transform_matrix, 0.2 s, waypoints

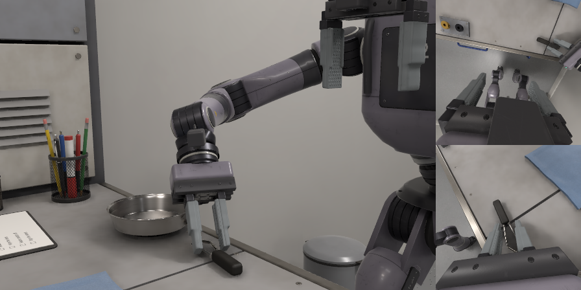R 554 -118 22, 26 56 -79, 91 -42 0, 30. L 460 74 261, 0 0 -100, 0 -100 0, 94. Camera 942 401 278, -61 -78 -17, -79 62 -1
right matrix: 0.325 0.909 0.259 0.554 0.715 -0.416 0.562 -0.118 0.619 0.003 -0.786 0.022; gripper: 0.030
left matrix: 1.000 0.000 0.000 0.460 0.000 -1.000 0.000 0.074 0.000 0.000 -1.000 0.261; gripper: 0.094

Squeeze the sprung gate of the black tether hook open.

right matrix: 0.325 0.909 0.259 0.554 0.716 -0.416 0.561 -0.118 0.618 0.003 -0.786 0.021; gripper: 0.000
